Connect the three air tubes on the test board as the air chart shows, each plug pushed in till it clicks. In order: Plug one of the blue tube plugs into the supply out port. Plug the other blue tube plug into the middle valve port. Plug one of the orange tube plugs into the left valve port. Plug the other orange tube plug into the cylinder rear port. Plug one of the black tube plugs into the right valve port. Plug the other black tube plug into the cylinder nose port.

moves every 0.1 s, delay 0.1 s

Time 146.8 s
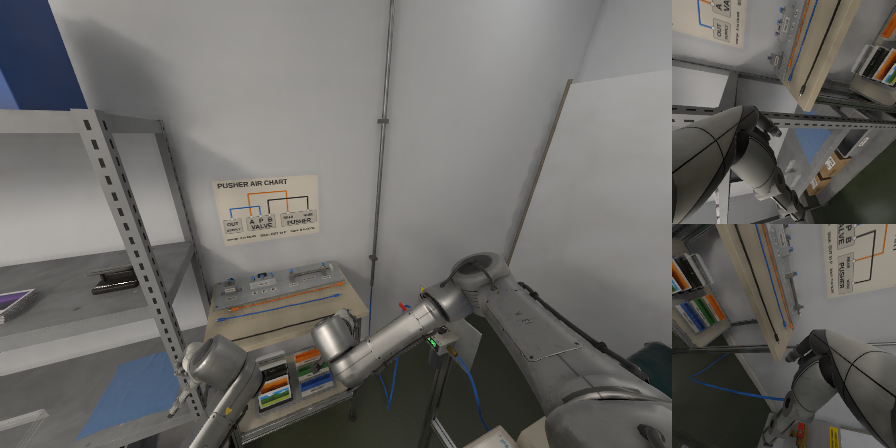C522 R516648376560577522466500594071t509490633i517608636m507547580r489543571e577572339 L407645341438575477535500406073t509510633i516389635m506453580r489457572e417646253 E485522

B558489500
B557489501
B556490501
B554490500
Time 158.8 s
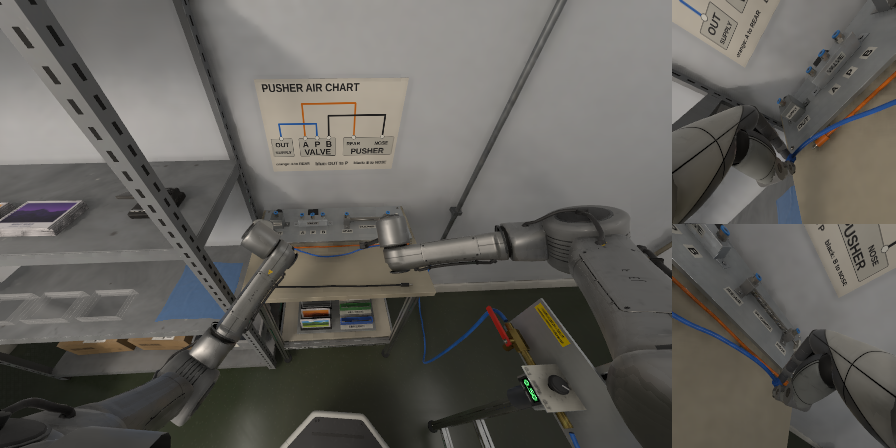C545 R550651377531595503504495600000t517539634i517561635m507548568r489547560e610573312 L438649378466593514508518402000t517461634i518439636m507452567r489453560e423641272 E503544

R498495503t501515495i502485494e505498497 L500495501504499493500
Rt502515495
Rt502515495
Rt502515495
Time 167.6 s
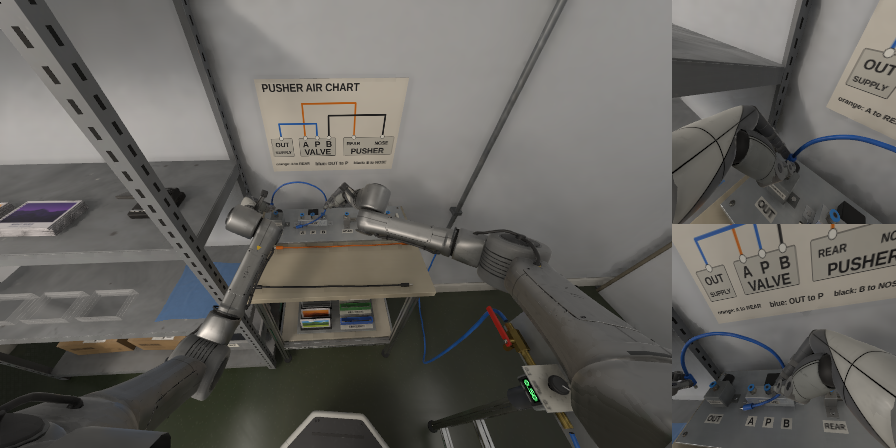C545 R493632407429570508512501599000t518546634i518555635m507549568r489546560e589593315 L439631407541565563582504442000t517460634i518439636m507452567r489453560e427638280 E503544

Rt504532484 L499504507502500496500t505485495
Rt504532484 L499505506502500497500t505485495
Rt504532484 L499505505502500497500t505486495
Rt504532484 L499505504502500497500t505486495e496498503
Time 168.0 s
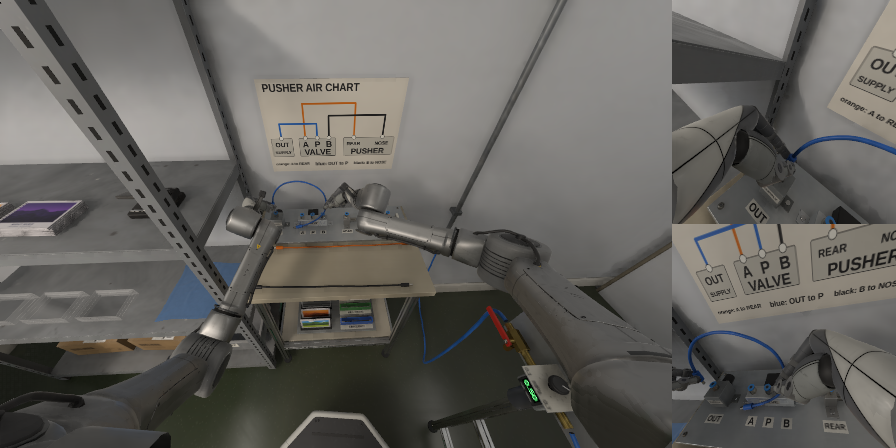C545 R493632407429570508512501599000t518546634i518555635m507549568r489546560e589593315 L439634410545561565582501442000t517460634i518439636m507452567r489453560e428638281 E503544

Rt504532484 L500505504t505486495
Rt504532484 L499504503501500498500t505486495
Rt504532484 L500503501t505486495
Rt504532484 L500502500t506486495
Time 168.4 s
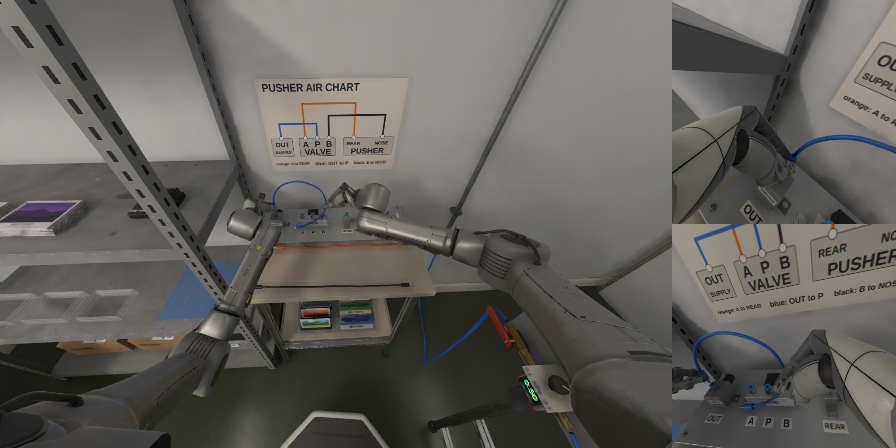C545 R493632407429570508512501599000t518546634i518555635m507549568r489546560e589593315 L438636412547559566581499442000t517460634i518439636m507452567r489453560e427637281 E503544

Rt504532484 Lt506486495
Rt504532484 Lt506486495
Rt504532484 Lt506486495
Rt504532484 Lt506486495
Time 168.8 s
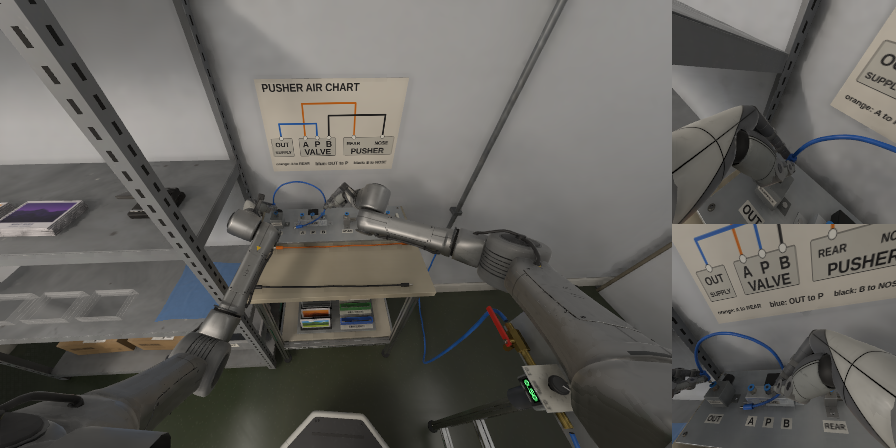C545 R493632407429570508512501599000t518546634i518555635m507549568r489546560e589593315 L438637413548558566582499442000t517460634i518439636m507452567r489453560e428637281 E503544

Rt504532484 Lt506486495
Rt504532484 Lt506486495
Rt504532484 Lt506486495
Rt504532484 Lt506486495
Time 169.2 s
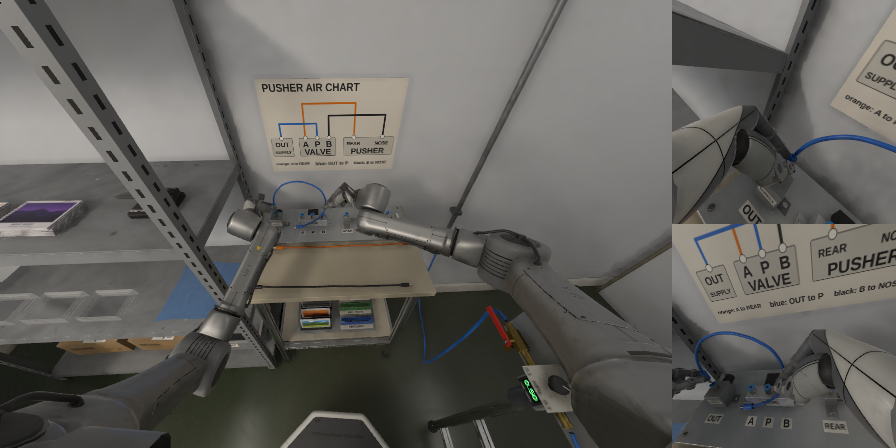C545 R493632407429570508512501599000t518546634i518555635m507549568r489546560e589593315 L438637413548558566582499442000t517460634i518439636m507452567r489453560e428637281 E503544

Rt504532484 Lt501490497i502512495
Rt504532484 Lt501487495i503515493
Rt504532484 Lt499504502i499498501m500501513r500503511
Rt504532484 Lt500501502i498500501
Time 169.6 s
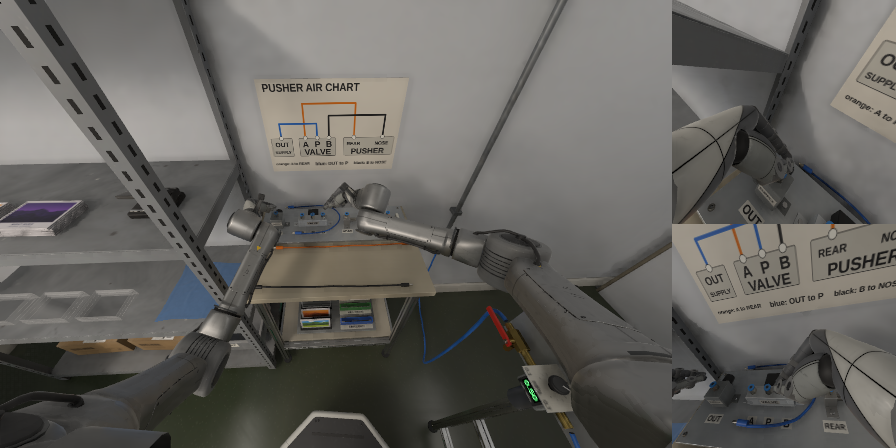C545 R493632407429570508512501599000t518546634i518555635m507549568r489546560e589593315 L438637413548558566582499442000t518455632i519444634m507452567r489453560e428637281 E503544

Rt504532484
Rt504532484 Lt500497501i499502500
Rt504532484 Lt501493498i501507498
Rt504532484 Lt502480492i503520492m500500497r500500497
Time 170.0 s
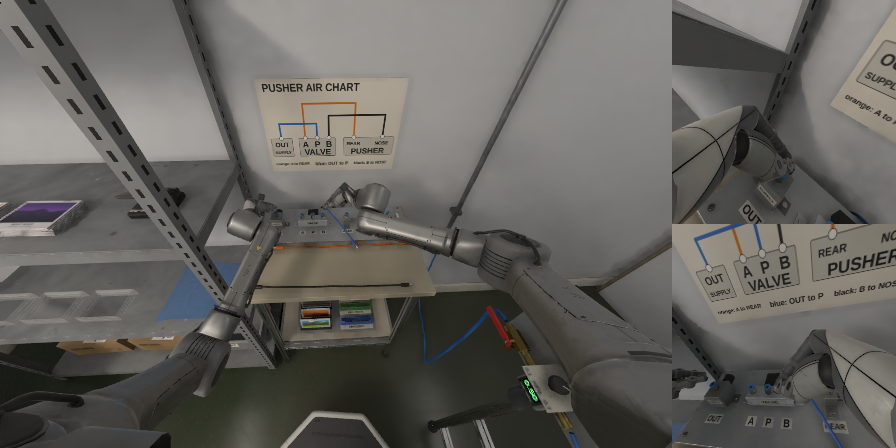C545 R493632407429570508512501599000t518546634i518555635m507549568r489546560e589593315 L438637413548558566582499442000t517457635i518443636m507453580r489456571e428637281 E503544

Rt504532484 Lt504469485i506531484
Rt504532484 Lt504469484i505532482m500500496r500500497
Rt504532484 Lt504470485m500500497r500500497
Rt504532484 Lt504470485m500500497r500500497
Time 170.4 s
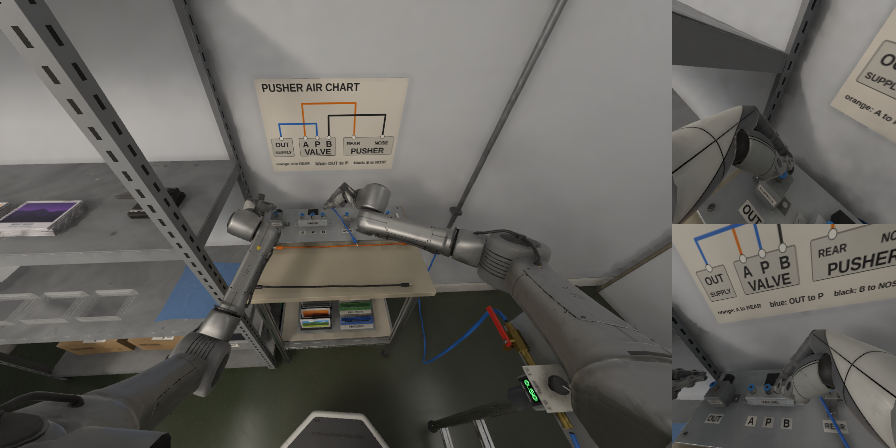C545 R493632407429570508512501599000t518546634i518555635m507549568r489546560e589593315 L438637413548558566582499442000t518454634i519445635m507453577r489456568e428637281 E503544

Rt504532484 Lt504470485i506531483m500500497r500500497
Rt504532484 Lt504469485i506531483m500500497r500499497
Rt504532484 Lt504469485m500500497r500499497
Rt504532484 Lt503469485m500500497r500499497
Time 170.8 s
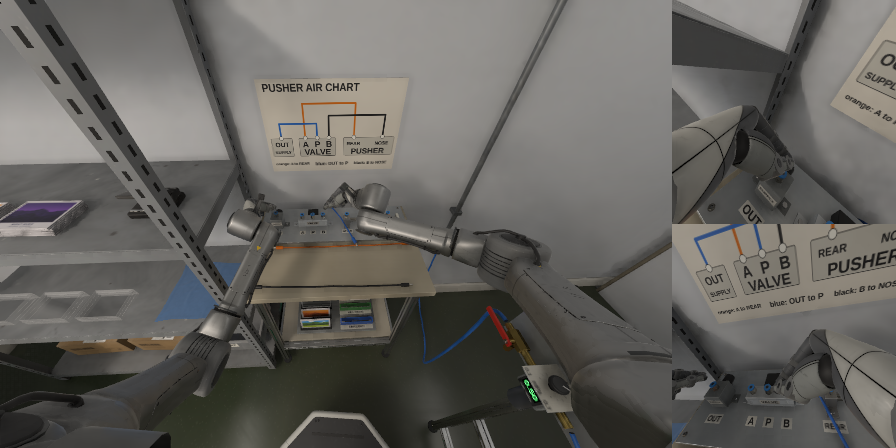C545 R493632407429570508512501599000t518546634i518555635m507549568r489546560e589593315 L438637413548558566582499442000t518455634i518445635m507452573r489456564e428637281 E503544

Rt504532484 Lt503469485m500500497r500499497
Rt504532484 Lt503469485m500500497r500499498
Rt504532484 Lt503469485m500499498r500499499
Rt504532484 Lt503469485
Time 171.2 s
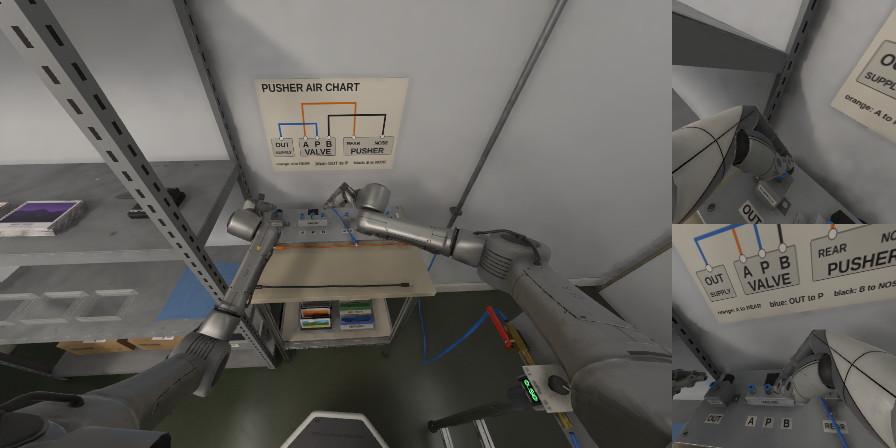C545 R493632407429570508512501599000t518546634i518555635m507549568r489546560e589593315 L438637413548558566582499442000t518454634i518445635m507452569r489454561e428637281 E503544

Rt504532484 Lt503469485
Rt504532484 Lt503469485
Rt504532484 Lt503469485
Rt504532484 Lt503469485
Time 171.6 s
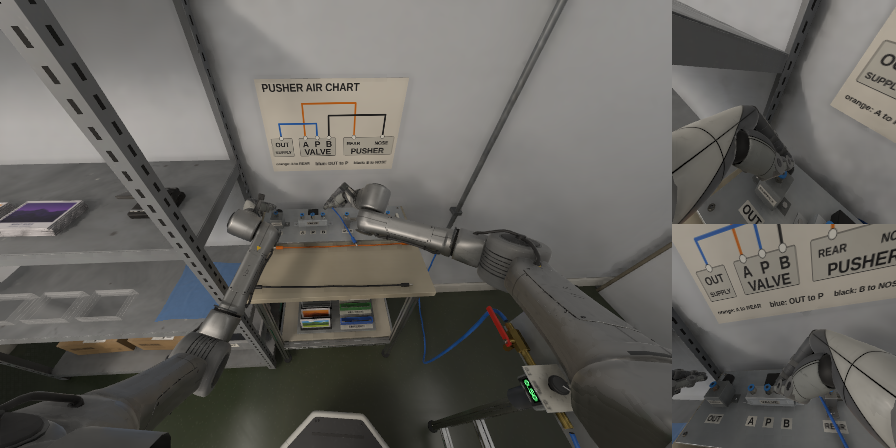C545 R493632407429570508512501599000t518546634i518555635m507549568r489546560e589593315 L438637413548558566582499442000t518454634i518445635m507451568r489454560e428637281 E503544

Rt504532484 Lt503469485
Rt504532484 Lt503469485
Rt504532484 Lt503469485
Rt504532484 Lt504469485
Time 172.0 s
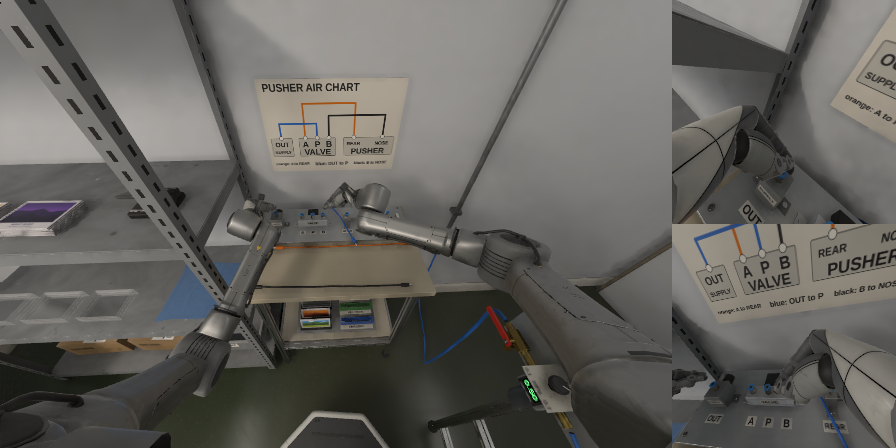C545 R493632407429570508512501599000t518546634i518555635m507549568r489546560e589593315 L438637413548558566582499442000t518454634i518445635m507451568r489454560e428637281 E503544

Rt504532484 Lt504469485
Rt504532484 Lt504469485
Rt504532484 Lt504469485
Rt504532484 Lt504469485
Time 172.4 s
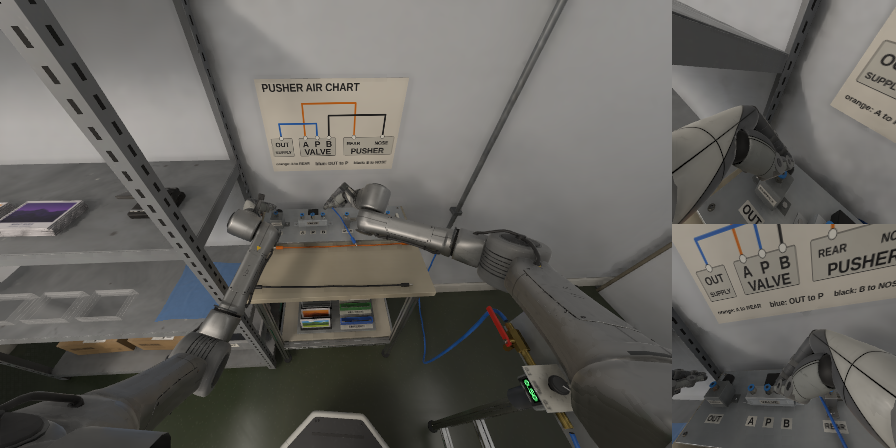C545 R493632407429570508512501599000t518546634i518555635m507549568r489546560e589593315 L438637413548558566582499442000t518454634i518445635m507451568r489454560e428637281 E503544

Rt504532484 Lt504469485
Rt504532484 Lt502475489i505527487
Rt504532484 Lt501482492i503516493m500500501
Rt504532484 Lt497508502i499485503m500501504r500500502
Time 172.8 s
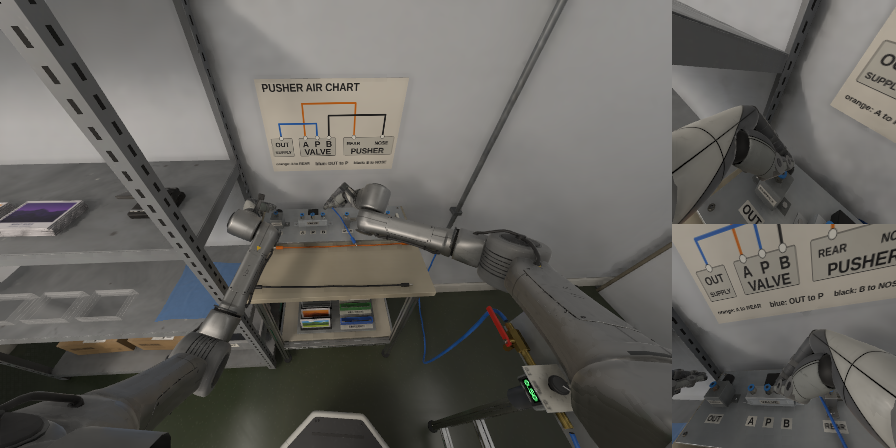C545 R493632407429570508512501599000t518546634i518555635m507549568r489546560e589593315 L438637413548558566582499442000t518455634i518445636m507451568r489454560e428637281 E503544

Rt504532484 Lt493533503i497462503m500500506r500501506
Rt504532484 Lt491554499i497448499m500500506r500500507
Rt504532484 Li498461496m500500507r500501506
Rt504532484 Lt496526496i500479496m500501506r500501505
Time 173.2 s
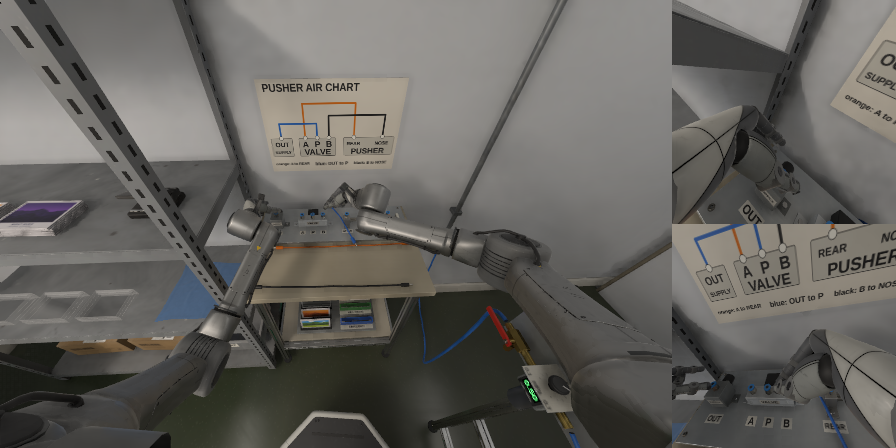C545 R493632407429570508512501599000t518546634i518555635m507549568r489546560e589593315 L438637413548558566582499442051t511494636i517402638m507452575r489454567e428637281 E503544

Rt504532484 Li500490497r500502504
Rt504532484
Rt504532484 Lt501496501i500502501m500500501
Rt504532484 Lt501492501i499507501
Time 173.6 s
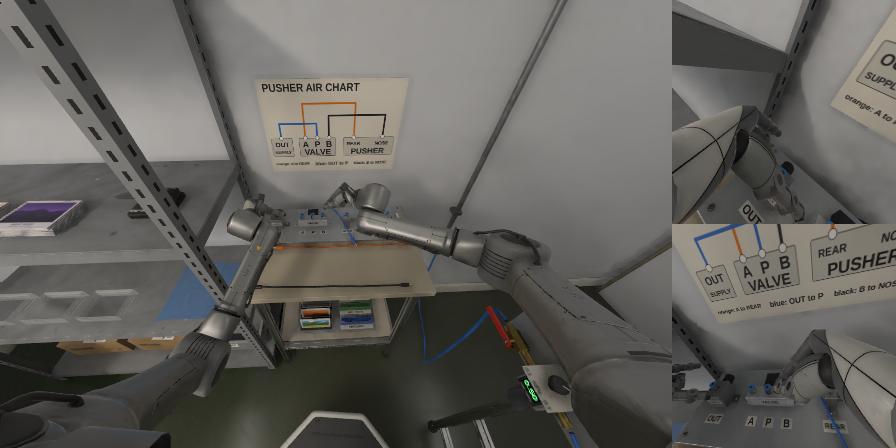C545 R493632407429570508512501599000t518546634i518555635m507549568r489546560e589593315 L438637413548558566582499442073t509510633i517388634m507453580r489456571e428637281 E503544

Rt504532484 Lt502489501i500511501
Rt504532484 Lt502490500i500511500
Rt504532484 Lt501491500i500510499
Rt504532484 Lt502491496i500510495
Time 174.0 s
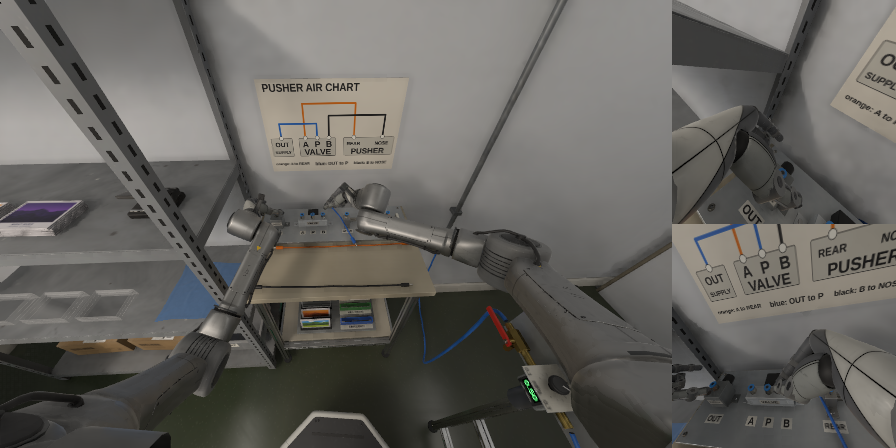C545 R493632407429570508512501599000t518546634i518555635m507549568r489546560e589593315 L438637413548558566582499442053t511497634i516402635m507453580r489456571e428637281 E503544

Rt504532484 Lt502490493i500510492
Rt504532484 Lt502490490i500510490
Rt504532484 Lt502491491i500509493
Rt504532484 Lt502491494i501509496
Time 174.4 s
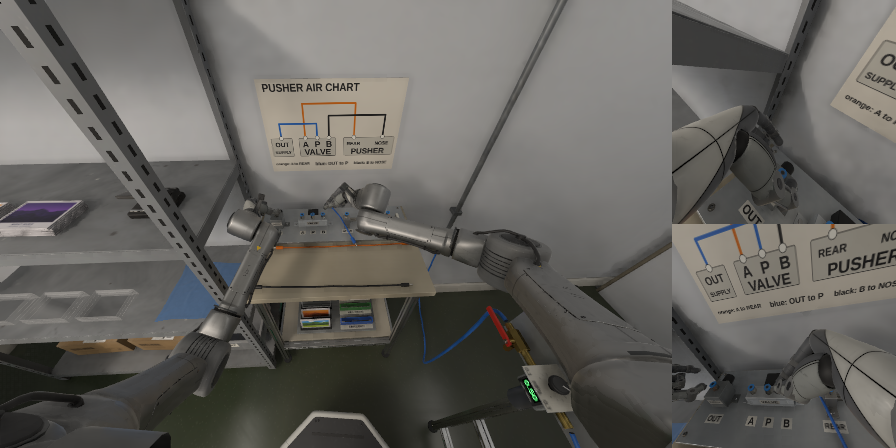C545 R493632407429570508512501599000t518546634i518555635m507549568r489546560e589593315 L438637413548558566582499442033t514484626i516416626m507453580r489456571e428637281 E503544

Rt504532484 Lt501492498i501510499
Rt504532484 Lt501494500i501510500
Rt504532484 Lt501496500i501510500
Rt504532484 Lt501496500i501505500
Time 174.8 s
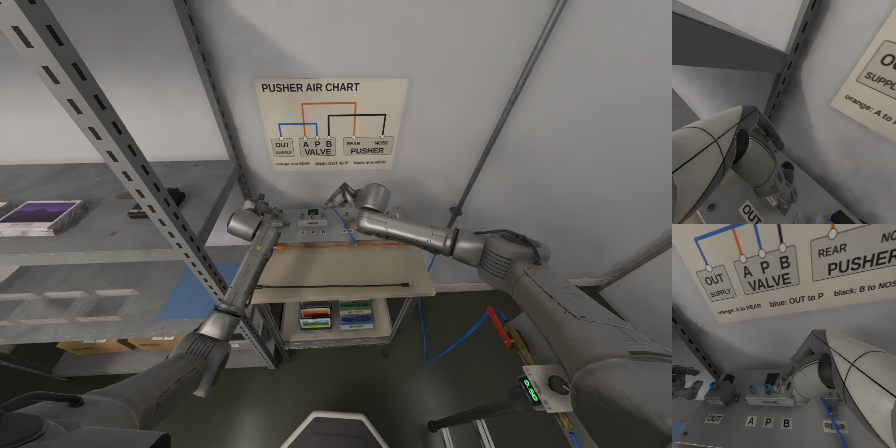C545 R493632407429570508512501599000t518546634i518555635m507549568r489546560e589593315 L438637413548558566582499442020t515476622i517427624m507453580r489456571e428637281 E503544

Rt504532484 Lt501496500i501505500
Rt504532484 Lt500496500
Rt504532484 Lt501495500i500502500
Rt504532484 Lt501495500
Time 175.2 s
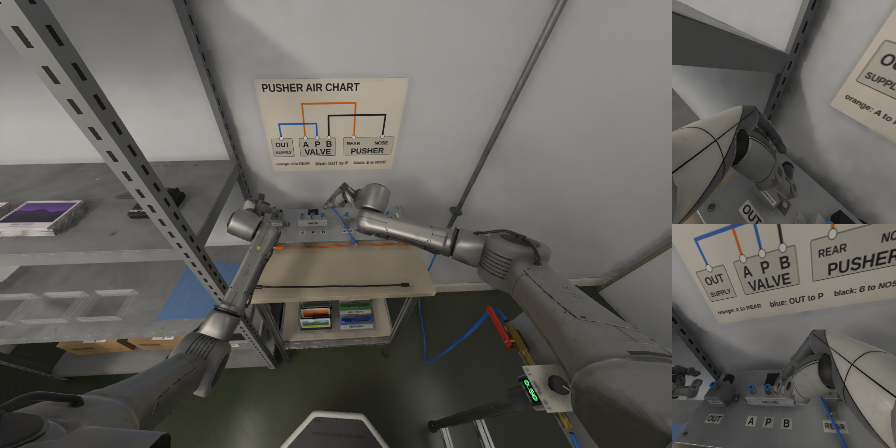C545 R493632407429570508512501599000t518546634i518555635m507549568r489546560e589593315 L438637413548558566582499442012t516471622i519434624m507453580r489456571e428637281 E503544

Rt504532484 Lt501495500
Rt504532484 Lt500498499i500503499
Rt504532484 Lt500499500i500499500
Rt504532484 Lt500499500i500499500
Rt504532484 Li500499500
Rt504532484
Rt504532484
Rt504532484
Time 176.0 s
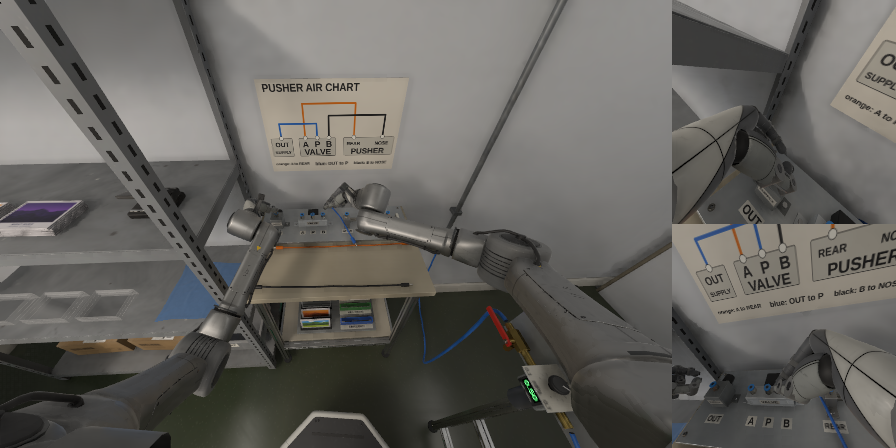C545 R493632407429570508512501599000t518546634i518555635m507549568r489546560e589593315 L438637413548558566582499442005t517465622i519434624m507453580r489456571e428637281 E503544

Rt504532484
Rt504531485i506471484
R503499497499502498500t501518492i503484492m500499504r500499503
R505498495498504496500t499496498i500505499m500498508r500499507
R507498493497506495500t497485500i498515500m500499507r500497510
R508498492497507494500t498484500i498515500m500500507
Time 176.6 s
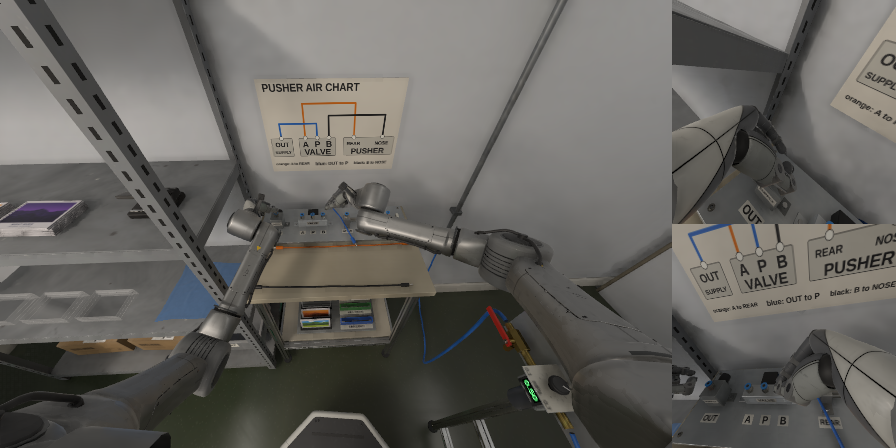C545 R494632407431572509515502599000t518545634i518557635m507547572r489545563e590592315 L438637413548558566582499442005t517465622i519434624m507453580r489456571e428637281 E503544

R509499491496508493500t498488501m500500506r500499505
R510499490495508492500m500499504r500500502e500491504
R511500489495509491500m500500502
R512500489495511490500
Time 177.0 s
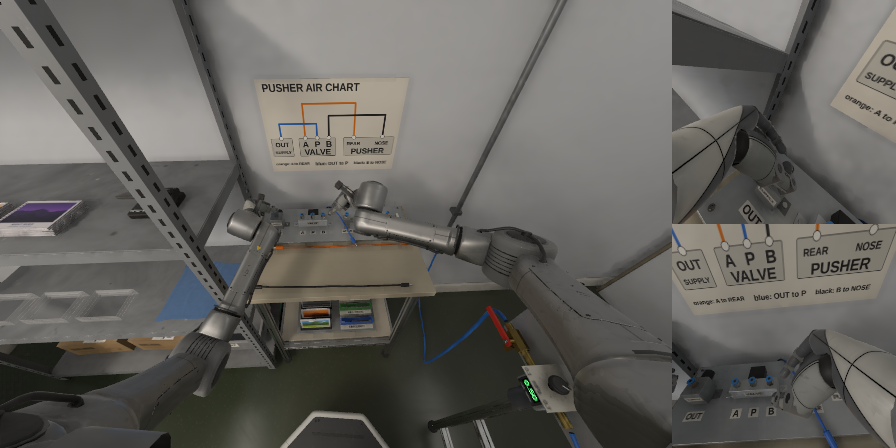C545 R498632404439579512526506596013t515530634i517571635m507547580r489543571e591591315 L438637413548558566582499442005t517465622i519434624m507453580r489456571e428637281 E503544

R512501489494511490500
R512501489493512489500e492489508 L500499499
R513502489493512489500
R513503489493512488500
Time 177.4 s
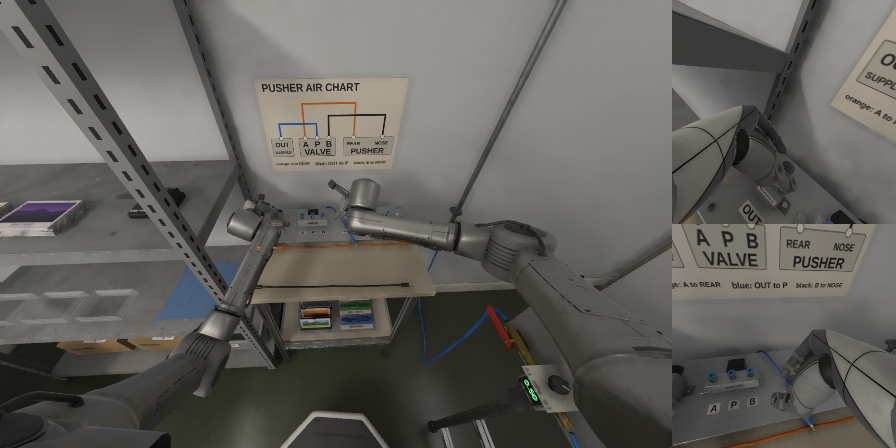C545 R504633399455588514545509589014t515529634i517571635m507547580r489543572e590587317 L438637413548558566582499442005t517465622i519434624m507453580r489456571e428637281 E503544

R512505489493513488500
R511505490493513488500
R510505491493512488500
R510506492494512489500
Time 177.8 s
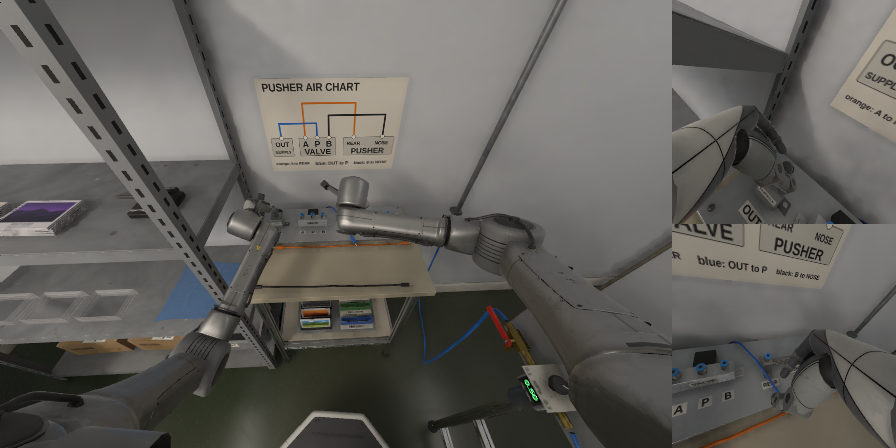C545 R510636395472595512562508578014t515529634i517571635m507547580r489543572e585585319 L438637413548558566582499442005t517465622i519434624m507453580r489456571e428637282 E503544

R509507493494512489500e478495507
R508508495494511489500
R506507497494510490500
R504508497495510491500
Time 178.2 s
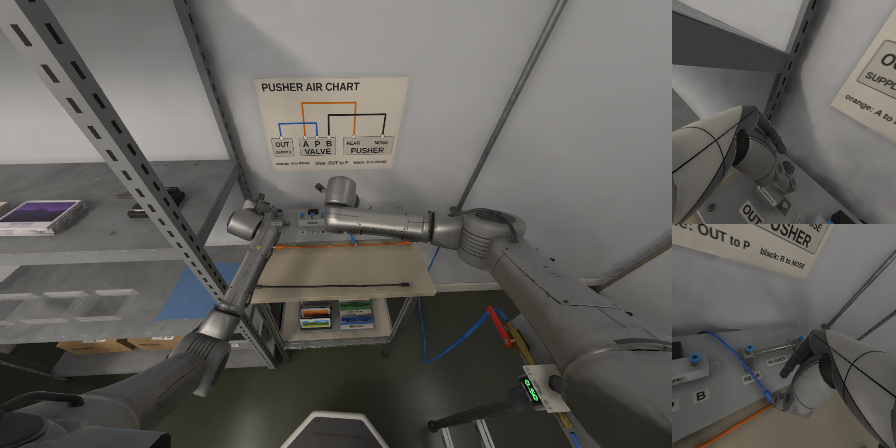C545 R514639393489599507575504566014t515529634i517571635m507547580r489543572e577583322 L438636413548558566582499442005t517465622i519434624m507453580r489456571e428637282 E503544

R503508498495510491500
R503510499496509492500
R503510500496508493500
R503511500496507493500
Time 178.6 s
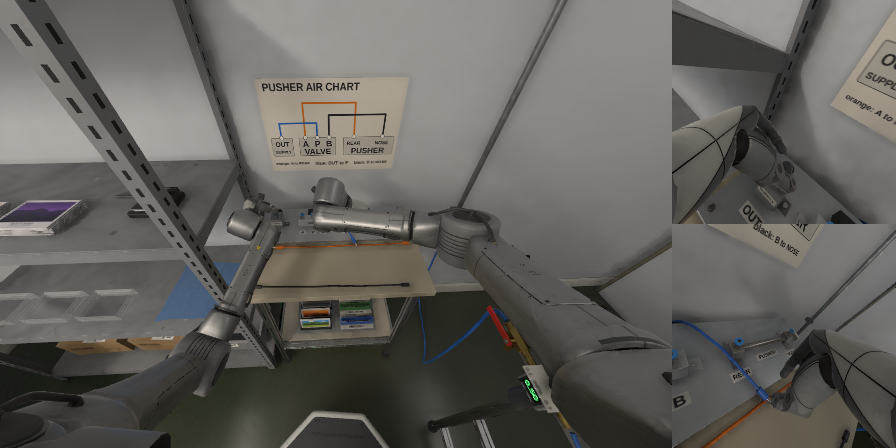C545 R516644392501600501583499555014t515529634i517571635m507547580r489543572e567584323 L438637413548558566582499442005t517465622i519434624m507453580r489456571e428637282 E503544

R502512500497506494500
R501513500498506495500
R502512500498505495500
R502511500498504496500
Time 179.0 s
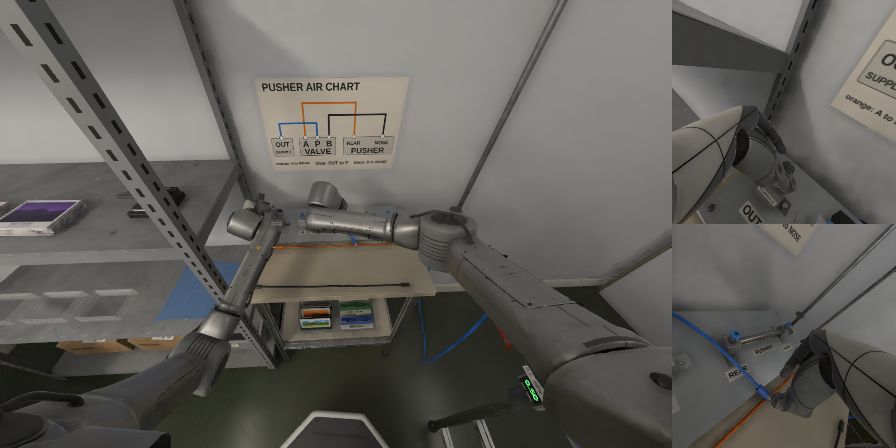C545 R517649393509599495588495547014t515529634i517571635m507547580r489543572e557585323 L438637413548558566582499442005t517465622i519434624m507453580r489456571e428637281 E503544

R502510500498504497500
R501509500499504497500
R501507500499503497500
R501506499
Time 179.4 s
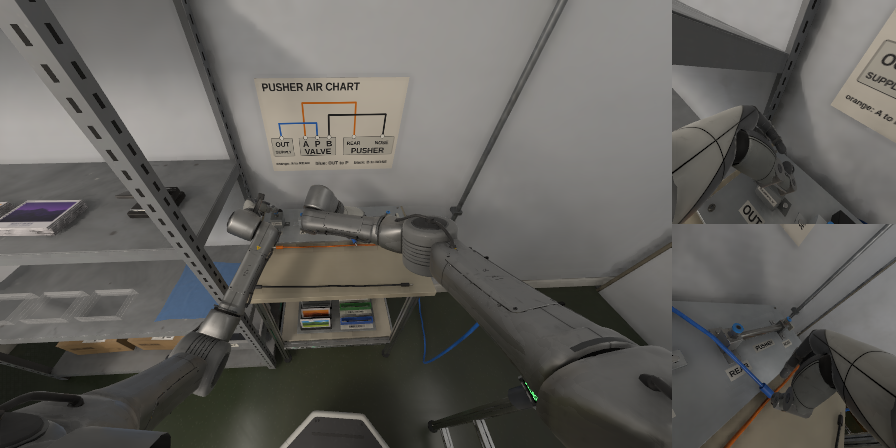C545 R518654394513599492590491542014t515529634i517571635m507547580r489543572e548587321 L438637413548558566582499442005t517465622i519434624m507453580r489456571e428637281 E503544

R501505499500501499500
R501504499500501499500
R501501499
hold
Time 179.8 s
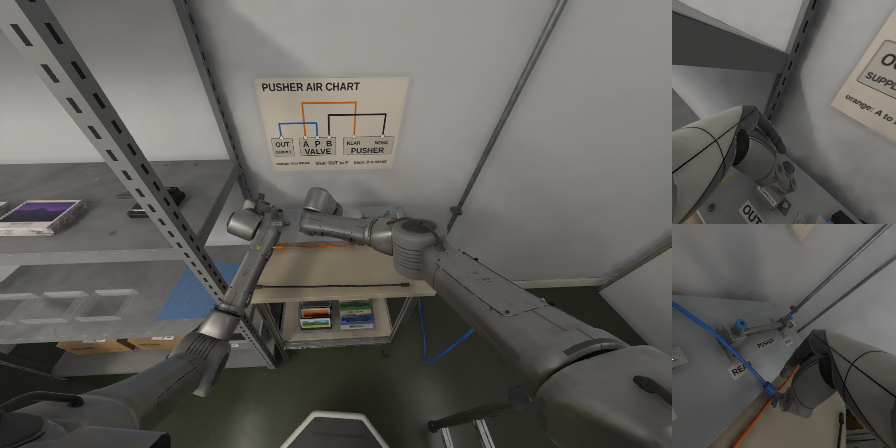C545 R518656394515598490591490541014t515529634i517571635m507547580r489543572e543588320 L438637413548558566582499442005t517465622i519434624m507453580r489456571e428637281 E503544

hold
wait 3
R502499498
R502499497
hold
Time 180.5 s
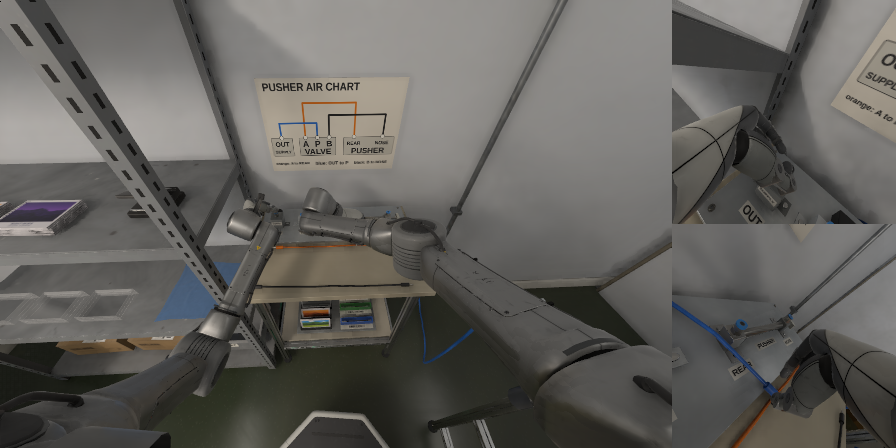C545 R518656394515598490591490541014t515529634i517571635m507547580r489543572e543588320 L438637413548558566582499442005t517465622i519434624m507453580r489456571e428637281 E503544

hold
hold
R502500498
R502503498
R502505498
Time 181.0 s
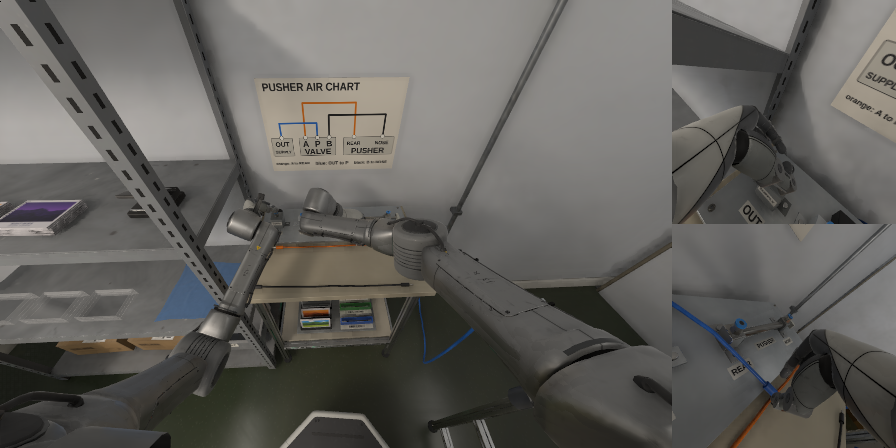C545 R518657394515598490591490541014t515529634i517571635m507547580r489543572e543588320 L438637413548558566582499442005t517465622i519434624m507453580r489456571e428637281 E503544

R501505498
R501504498
R501504498
R501504498
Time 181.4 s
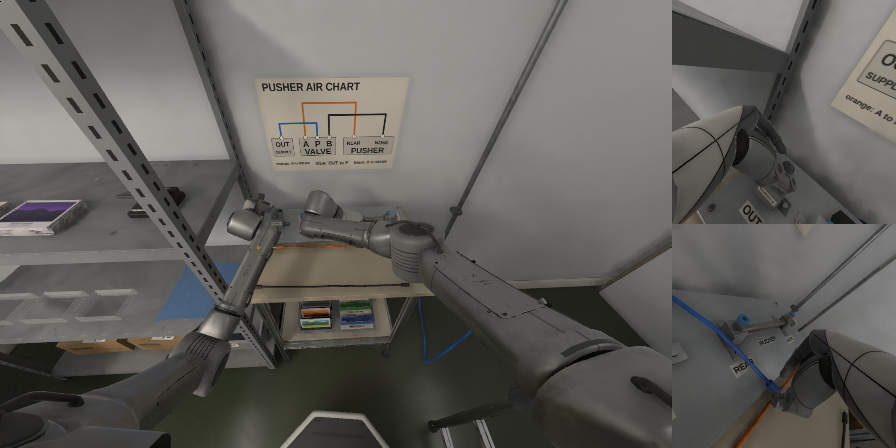C545 R518659394515598490591490541014t515529634i517571635m507547580r489543572e542589319 L438637413548558566582499442005t517465622i519434624m507453580r489456571e428637281 E503544

R501505498
R501505498
R501504498
R501502498
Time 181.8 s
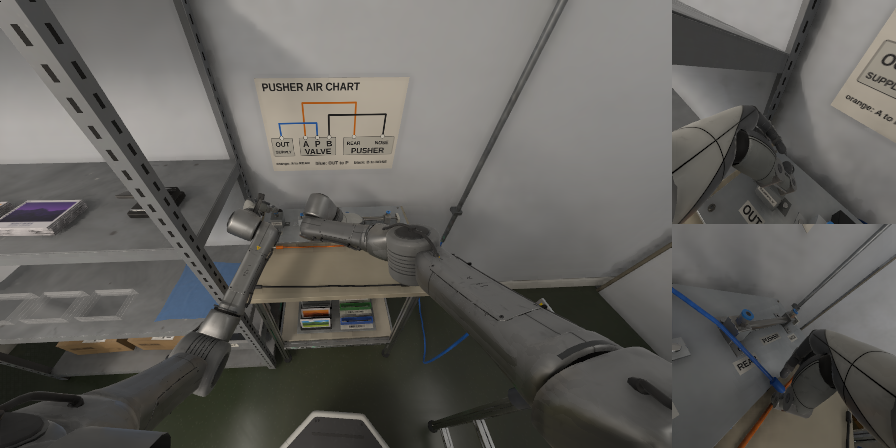C545 R518662394515598490591490541014t515529634i517571635m507547580r489543572e540590318 L438637413548558566582499442005t517465622i519434624m507453580r489456571e428637281 E503544

R501498498
Ri500501501
hold
hold
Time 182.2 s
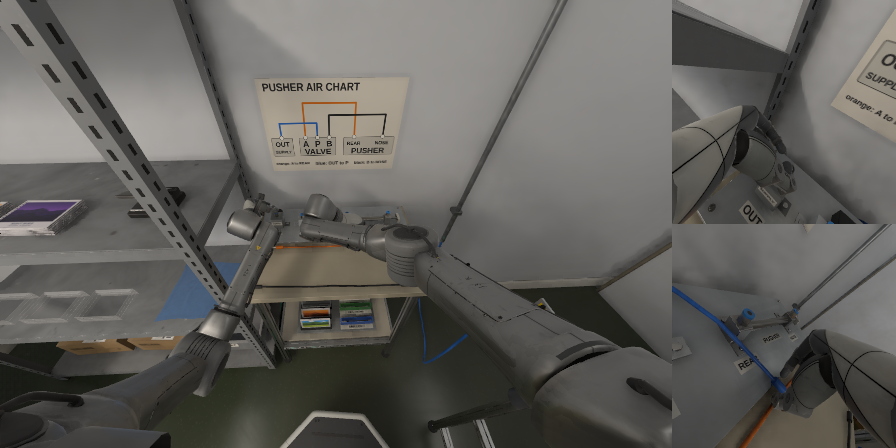C545 R518662394515598491591490541014t515529634i517572635m507547580r489543572e540590318 L438637413548558566582499442005t517465622i519434624m507453580r489456571e428637282 E503544

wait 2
Rt500501500i499498499
Rt501504500i500494500
Rt501505500
Ri501495500
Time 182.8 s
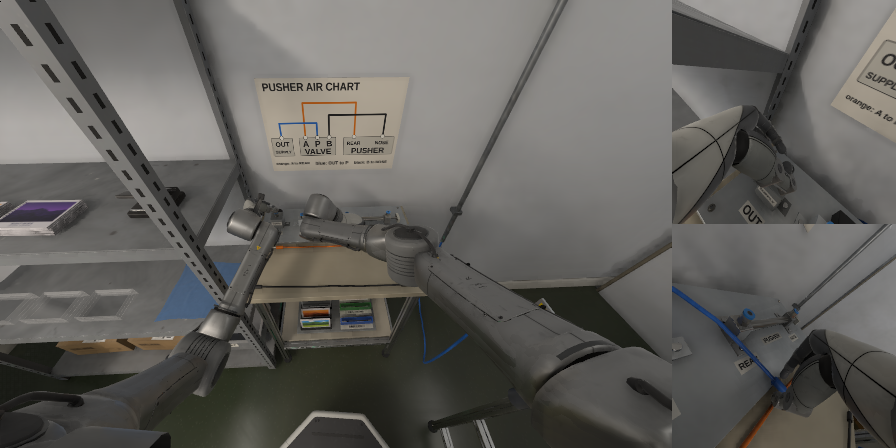C545 R518662394515598491591490541010t515532634i516570636m507547580r489543572e540590318 L438637413548558566582499442005t517465622i519434624m507453580r489456571e428637282 E503544

Rt501504500i501493499
Rt501504500i501493499
hold
Rt501504500i501495500
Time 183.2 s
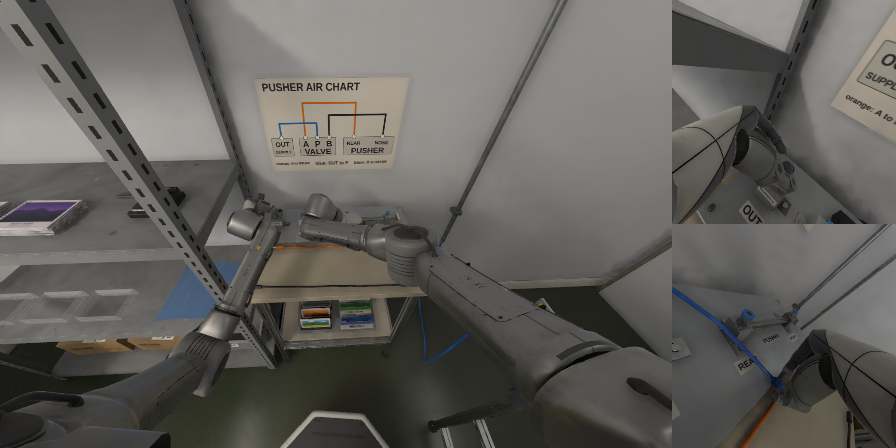C545 R518662394515598491591490541002t516536634i517563636m507547580r489543572e540590318 L438637413548558566582499442005t517465622i519434624m507453580r489456571e428637282 E503544

Rt500502499i500498499
Rt500506498i501494498m500500497r500500497
Rt500506498i501493497
Ri501492498m500500496r500500497
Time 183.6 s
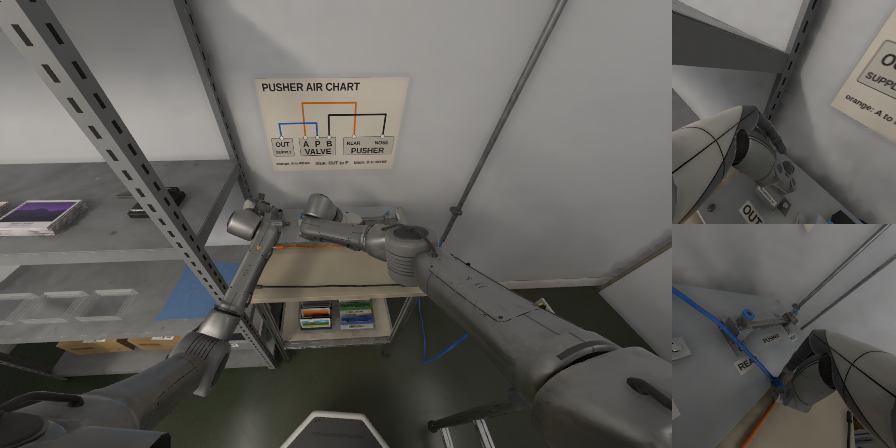C545 R518662394515598491591490541001t516538634i517563635m507547579r489543570e540590318 L438637413548558566582499442005t517465622i519434624m507453580r489456571e428637282 E503544

Rt500506499m500500497r500500497
Rt500506498i501493498m500500497r500500497
Rt500506498m500500497r500500497
Rt500506498m500500497r500501497
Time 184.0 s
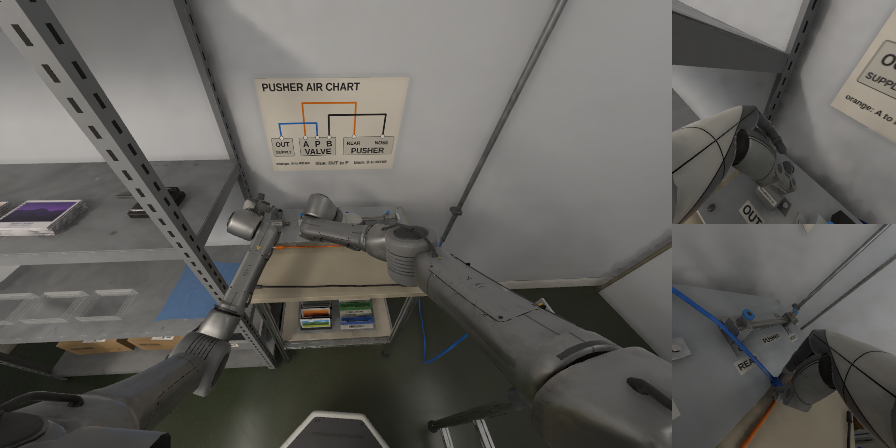C545 R518662394515598491591490541001t516538634i517562635m507547575r489543566e540590318 L438636413548558566582499442005t517465622i519434624m507453580r489456571e428637282 E503544

hold
Rt500505499i501494498m500500498r500501498
Rt500502499i500498499m500500499r500499500
Rt500499500i500501500m500500501r500499501
Rr500499502
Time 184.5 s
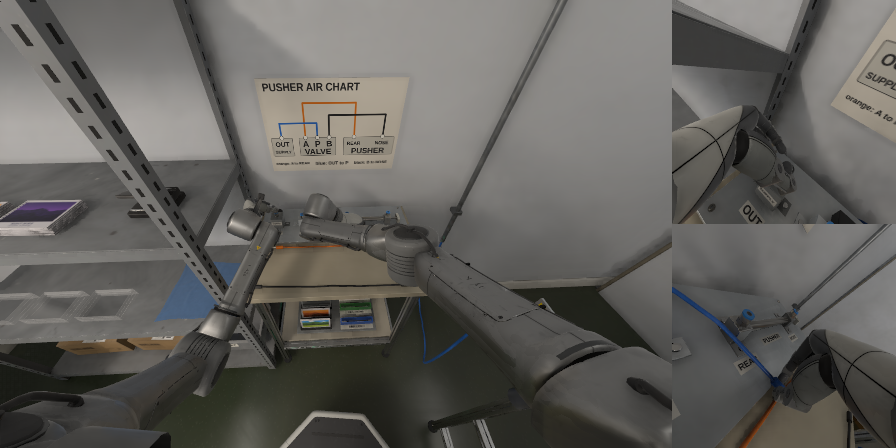C545 R518662394515598491591490541001t516537634i517562635m507548572r489544563e540590318 L438637413548558566582499442005t517465622i519434624m507453580r489456571e428637282 E503544

Ri500501500
Rt500499500i500501500
R502500498t500498500i500503500
Rt499497500i499504500
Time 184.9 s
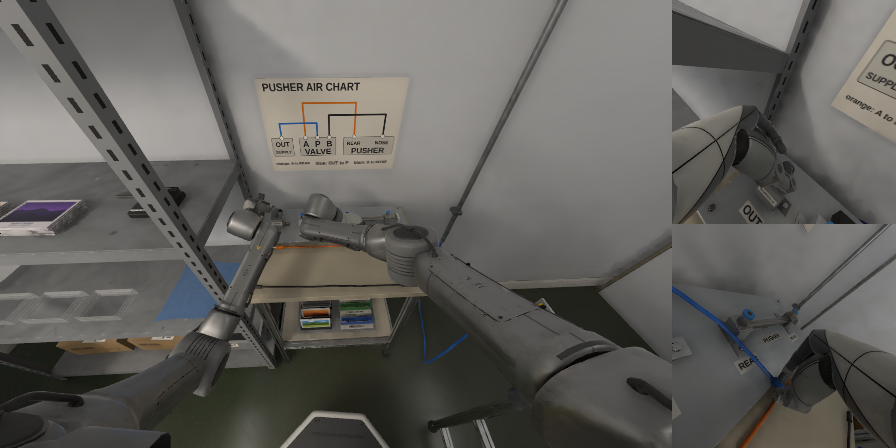C545 R518662394515598491591490541003t516536634i517563635m507548573r489543565e540590318 L438637413548558566582499442005t517465622i519434624m507453580r489456571e428637282 E503544

Ri499505501
Rt500499500i499505501
Rt500501500
Ri499504501
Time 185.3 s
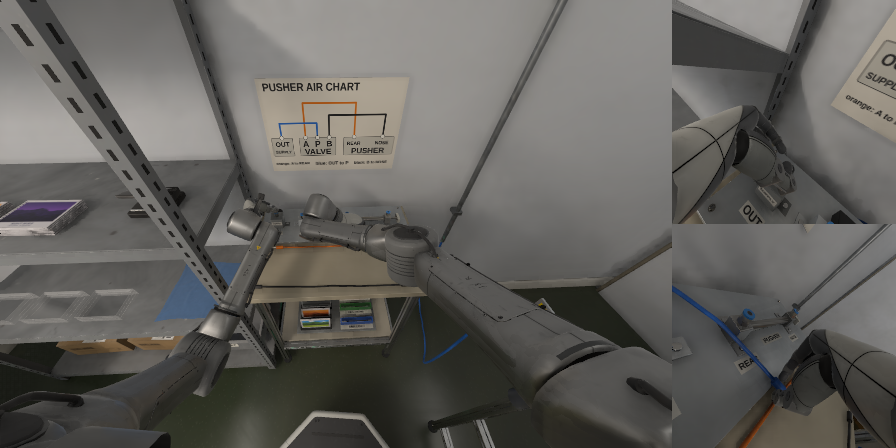C545 R518662394515598491591490541007t516533634i517565635m507548574r489543565e540590318 L438637413548558566582499442005t517465622i519434624m507453580r489456571e428637282 E503544

hold
R502500496
R502500494
R502501494i500502500
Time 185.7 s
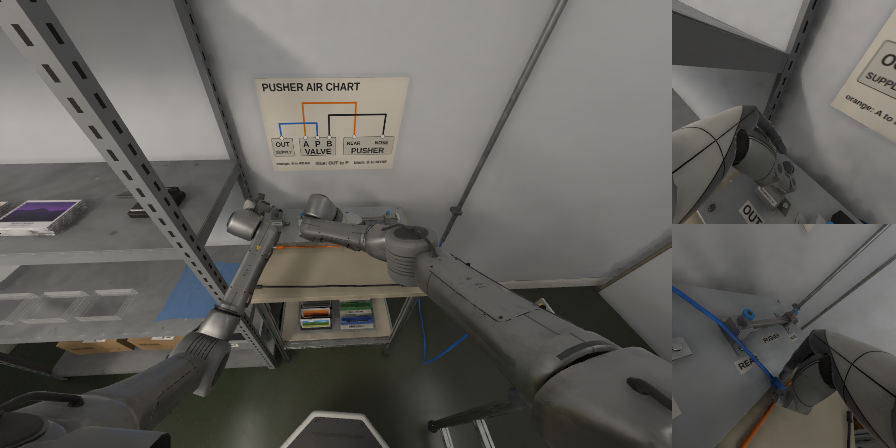C545 R518662394515598491591490541007t516534634i516567636m507548574r489543565e540591318 L438637413548558566582499442005t517465622i519434624m507453580r489456571e428637282 E503544

R502502496m500500501
R502501498i500500499m500500502r500500503
R502501499t500499500i500499500m500499504r500500504
Ri500499500m499499504r500500505
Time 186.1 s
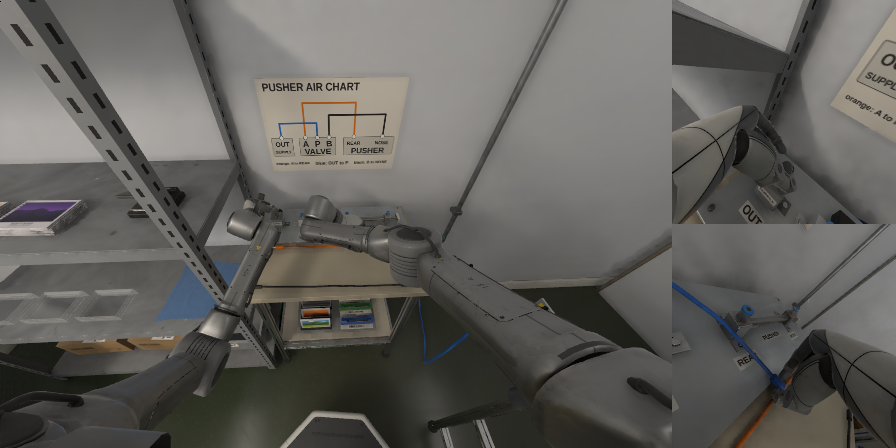C545 R518663393515598491591490541008t516534634i517569636m507548574r489543566e541591318 L438636413548558566582499442005t517465622i519434624m507453580r489456571e428637282 E503544

Rm499499503
Rm499500502
R501501498m500501502r500500501
Ri500498500
Rt500503501i500495500
